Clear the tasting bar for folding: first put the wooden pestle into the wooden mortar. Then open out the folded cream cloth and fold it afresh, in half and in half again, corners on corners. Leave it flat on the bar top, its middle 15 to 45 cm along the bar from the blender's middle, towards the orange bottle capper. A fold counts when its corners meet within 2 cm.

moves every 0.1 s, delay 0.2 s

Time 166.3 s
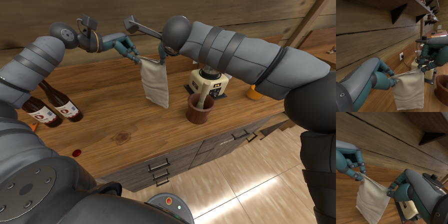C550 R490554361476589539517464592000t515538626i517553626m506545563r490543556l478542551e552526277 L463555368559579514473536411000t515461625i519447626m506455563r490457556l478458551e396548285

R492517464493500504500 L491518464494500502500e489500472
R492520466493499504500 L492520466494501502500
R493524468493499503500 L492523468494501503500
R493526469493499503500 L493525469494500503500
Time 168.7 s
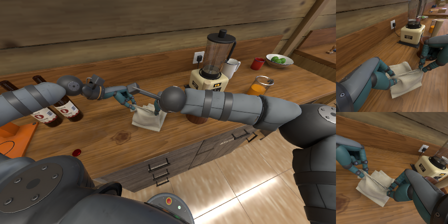C550 R486593334471596505512498599000t515538626i517553626m506545563r490543556l478542551e559543279 L459594343548586483468499405000t515461625i519447626m506455563r490457556l478458551e391545272

R510517520498498493500e487511504 L511518521494501501500
R510518520498497493500e486513504 L511519521494501501500
R509519519498498494500e486518502 L511519520494502502500
R509519518499498495500e484518503 L511519520495501502500
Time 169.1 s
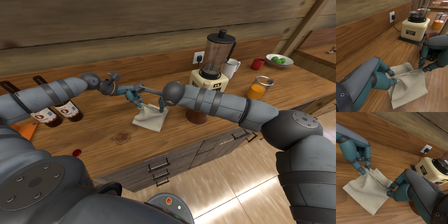C550 R491601344482598500508501600000t515538626i517553626m506545563r490543556l478542551e555550281 L464602352546585474466489406000t515461625i519447626m506455563r490457556l478458551e397550286

R509519517499498496500e483512503 L510519518495501501500
R508518514499499496500 L508518515495501501500
R506513510 L506513511497501501500
R503506503 L503506504499500501500
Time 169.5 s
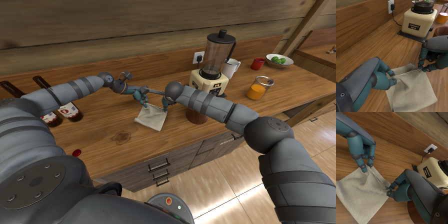C550 R494610351488599497506504600000t515538626i517553626m506545563r490543556l478542551e549555281 L468611361544583465465480409000t515461625i519447626m506455563r490457556l478458551e405555297

R502501499
hold
hold
hold
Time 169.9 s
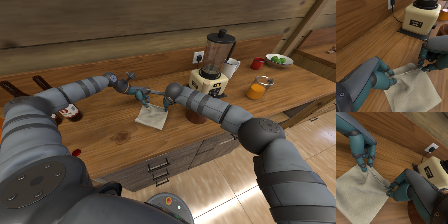C550 R495611353489599497506503600000t515538626i517553626m506545563r490543556l478542551e548556282 L469613362543583464465479409000t515461625i519447626m506455563r490457556l478458551e407556299

R501503501 L501502502501500502500
R501506504499501500500 L501505504502500505500
R501507506499501501500 L501506505502500506500
R501506506499501501500 L500506504502500505500
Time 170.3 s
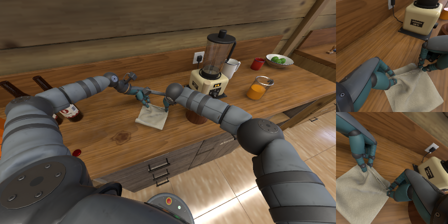C550 R495613354489599496506504600000t515538626i517553626m506545563r490543556l478542551e546557282 L469614363540585465465479409000t515461625i519447626m506455563r490457556l478458551e408557300

R501504503
hold
R501499497
hold
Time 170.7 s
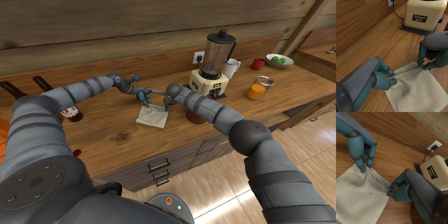C550 R495615356488599495507506600000t515538626i517553626m506545563r490543556l478542551e543558282 L468616365536587467466479408000t515461625i519447626m506455563r490457556l478458551e409557301

L501499499
hold
hold
R501499498
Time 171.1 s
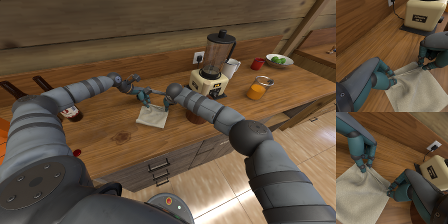C550 R495615356488599496507505600000t515538626i517553626m506545563r490543556l478542551e543558282 L469616365537587467466479408000t515461625i519447626m506455563r490457556l478458551e409557301

L500499498
R500499498
hold
R501499498
hold
R501499499501500501500t501514495i501487495m500500501r500500501l500500501
R502499501502500500500t500504497i499497498m500499505r500498503l501498502
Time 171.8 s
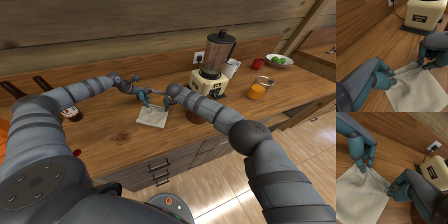C550 R495615357488599496507505600000t515538626i517553626m506545563r490543556l478542551e543558282 L468616365537587467466479408000t515461625i519447626m506455563r490457556l478458551e409557301

R502499503503500500500t500493499i498511501m500499509r500499505l501497505
R501499503503500500500t500489499i498515500m500501507r500498505l501498507
R501499503503500500500t500488500m500500507r500499504
R501499503503500500500t500494500i500506499r500500502
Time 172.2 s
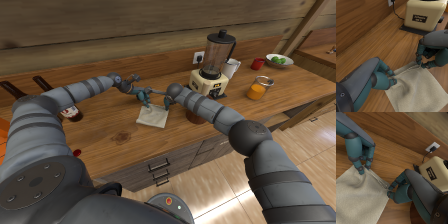C550 R495615359488599499507502600004t515533624i515561626m506544571r490541561l479539556e543558282 L468616365536587467466479408000t515461625i519447626m506455563r490457556l478458551e409557301

R501499503503500500500i500501499m500499502r500500502l500500502
R501499503503500500500r500500502
R502499503503500500500
R502499503503500500500r500500502
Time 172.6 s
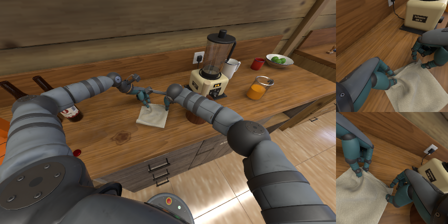C550 R496615361488599503507498600013t515527624i515566625m506544574r490541564l479539559e542559282 L468616365537587467466479408000t515461625i519447626m506455563r490457556l478458551e409557301

R501493502502501501500
R501482501501501504500
R496477496501502508500
R487480488500502510500
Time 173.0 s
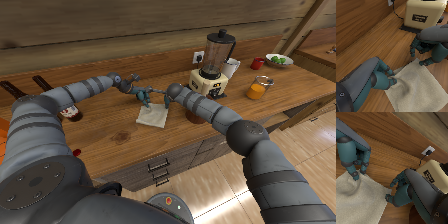C550 R496611363485599506508495600013t515527624i515566625m506544574r490541566l479539560e542557282 L468616365537587467466479408000t515461625i519447626m506455563r490457556l478458551e409557301

R479484482500502510500
R475489479500502509500
R474496477500502509500
R475503477500502510500
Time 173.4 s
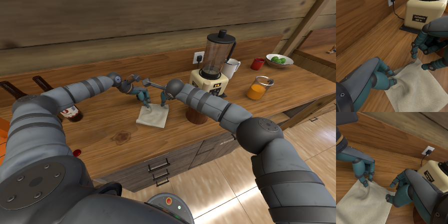C550 R487604357472596507512496599013t515527624i515566625m506544574r490541566l479539560e547556282 L468616365537587467466479408000t515461625i519447626m506455563r490457556l478458551e409557301

R477510476500502510500
R479513476500502510500
R480513477500502509500
R482512479500502508500
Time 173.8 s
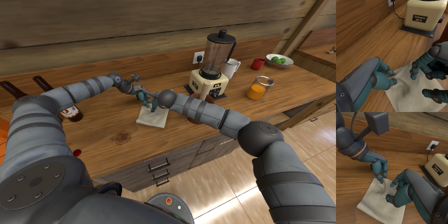C550 R476607348458590508516498599013t515527624i515566625m506544574r490541566l479539560e549560281 L468616365537587467466479408000t515461625i519447626m506455563r490457556l478458551e409557301

R487509484500501506500
R495504492
hold
hold
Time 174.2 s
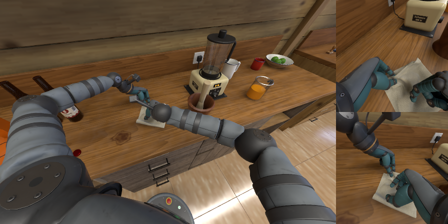C550 R470611342451586509518500598013t515527624i515566625m506544574r490541566l479539560e549565280 L468616365537587467466479408000t515461625i519447626m506455563r490457556l478458551e409557302

hold
hold
R501499499
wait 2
R505504500
R509508501e503508498
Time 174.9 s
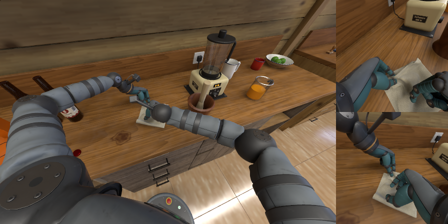C550 R470611342451586509517500598013t515527624i515566625m506544574r490541566l479539560e549565280 L468616365537587467466479408000t515461625i519447626m506455563r490457556l478458551e409557301

R510509500
R509509500501500500500
R506508499
R503506499
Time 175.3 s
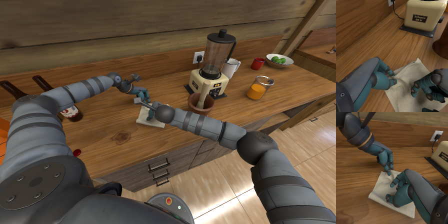C550 R474615343451587509517499598013t515527624i515566625m506544574r490541566l479539560e551567279 L468616365536587467466479408000t515461625i519447626m506455563r490457556l478458551e409557301

R502506499
R502506499e497509498
hold
hold
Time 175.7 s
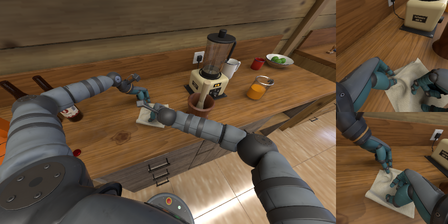C550 R474618343451587510517499598013t515527624i515566625m506544574r490541566l479539560e552570278 L468616365537587467466479408000t515461625i519447626m506455563r490457556l478458551e409557301

R501500498501500499500
hold
hold
hold
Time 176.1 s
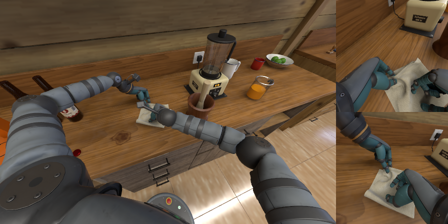C550 R475618343452587510517498598013t515527624i515566625m506544574r490541566l479539560e552570278 L468616365537587467466479408000t515461625i519447626m506455563r490457556l478458551e409557301

hold
L500500500500497502500
L499500502499494504500
L499499502499493504500
L499499502499493504500
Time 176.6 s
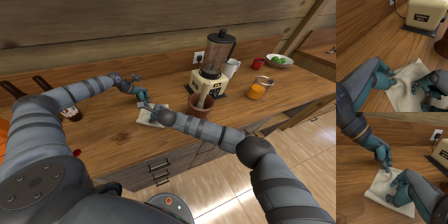C550 R475618343452587510517498598013t515527624i515566625m506544574r490541566l479539560e552570278 L468616366536588468471478407000t515461625i519447626m506455563r490457556l478458551e409557302

L499500500
hold
hold
hold
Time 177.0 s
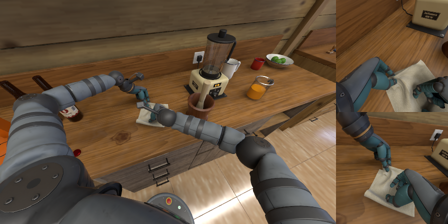C550 R475618343452587510517498598013t515527624i515566625m506544574r490541566l479539560e551570278 L468616367534589469478476406000t515461625i519447626m506455563r490457556l478458551e409556302

L500499500505497500500t501486495i500513495r500500501
L500499501510495500500t501495498i499504498m500501504r500501502l501501503
L500499501512495500500t500507499i497491500m500501506r500502505l501502507
L500499501511495500500t501511499i497486499m500502508r500502508l500502505
L500500502510495500500t501512499i497485499m500501507
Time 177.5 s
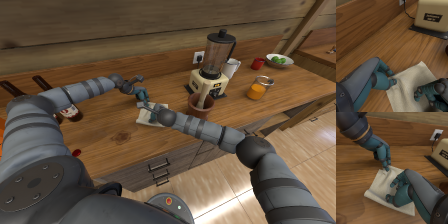C550 R475618343451587510517498598013t515527624i515566625m506544574r490541566l479539560e551570278 L467616368536592484484489402000t515464624i517444626m506456568r490459560l479460555e407556299

L500500504510496500500t500507500i498492500m500500502r500500504l500500502
L500499505510497501500m500500502r500500502
L499498506509498501500i500501500m500499502r500500502
L499498506507498501500l500500501
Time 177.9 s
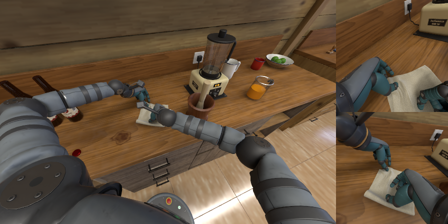C550 R475618343451587510517498598013t515527624i515566625m506544574r490541566l479539560e551570278 L467616371536593498489502401013t515473624i515433625m507457572r490459565l478460558e405556297

L499499506506498501500
L499499506
L499499507501500500500l501501501
L499497507500502500500
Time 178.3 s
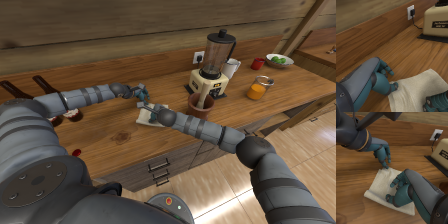C550 R475618344451587510517498598013t515527624i515566625m506544574r490541566l479539560e551570278 L466616375535594506491510401013t515473624i515434625m507456574r490460566l478460559e405556297

L499495506500504500500
L499489504500509500500
L499483503500514500500e503495504
L500480502501515500500e503494504
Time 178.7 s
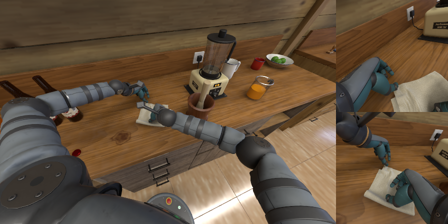C550 R475618343451587510517498598013t515527624i515566625m506544574r490541566l479539560e551570278 L465614378535593504484510402013t515473624i515434625m507456574r490460566l479461560e406556299

L501482502501514500500
L501489500500509500500
hold
hold
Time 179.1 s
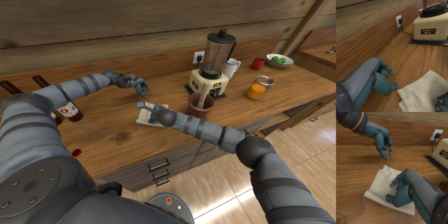C550 R475618343451587510517498598013t515527624i515566625m506544574r490541566l479539560e552570278 L465607379536593497466510407013t515473624i515434625m507456574r490460566l479461559e407554300

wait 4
L501500497
hold
hold
hold
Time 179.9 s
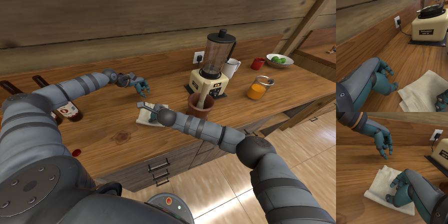C550 R475618343451587510517498598013t515527624i515566625m506544574r490541566l479539560e552570278 L465607379536593497466510407013t515473624i515434625m507456574r490460566l479461559e407554300

R500498499 L495501490498501500500
L490503481495502500500
L487504476494503501500
L487505475493503501500
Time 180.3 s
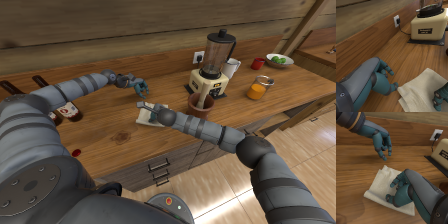C550 R474618344451587510517498598013t515527624i515566625m506544574r490541566l479539560e551570278 L463608375536593493464507407013t515473624i515434625m507456574r490460566l479461560e405554298

R501499498 L488507475492503500500
L490509477492504500500
L493514482493503501500
L496516488495502501500
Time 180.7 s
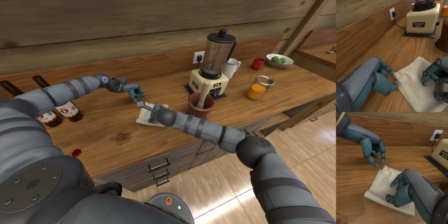C550 R475617344451587510517498598013t515527624i515566625m506544574r490541566l479539560e552570278 L457612364534592481460496409013t515473624i515434625m507456574r490460566l479461560e401553293

L498511493497502500500
L500503497
hold
hold
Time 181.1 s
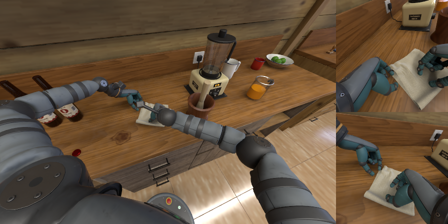C550 R475617344451587510517498598013t515527624i515566625m506544574r490541566l479539560e552570278 L456616361534591476457492410013t515473624i515434625m507456574r490460566l479461560e401554293

hold
L501502498
L501504498
L500505498
L501504499
